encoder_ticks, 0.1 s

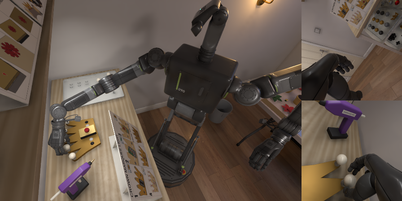R joints 40 44 -20 54 73 -64 -48, 554 -463 61, 0 0 -100, 88 48 0, 38, tips 15 20 124, 24 74 126, 6 73 125, -10 40 66, -22 39 60. L joints 39 138 -114 139 57 26 -30, 113 434 162, 36 27 -89, -77 63 -11, 60, tips 15 -9 124, 21 -84 125, 4 -84 125, -12 -85 122, -27 -84 111. Torso joints 375. Base. Camera 632 90 896, -58 -31 -75, -53 85 5
2504,2554,1819,2658,2879,1322,1507,38,15,20,124,24,74,126,6,73,125,-10,40,66,-22,39,60,2494,3621,750,3627,2699,2346,1704,60,15,-9,124,21,-84,125,4,-84,125,-12,-85,122,-27,-84,111,375,0,0,2048

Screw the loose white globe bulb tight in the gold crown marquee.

2503,2555,1819,2659,2878,1322,1509,36,15,23,124,24,70,125,6,71,125,-10,40,66,-21,39,59,2494,3621,750,3627,2699,2346,1704,60,15,-9,124,21,-84,126,4,-84,125,-12,-86,122,-28,-87,109,375,0,0,2048
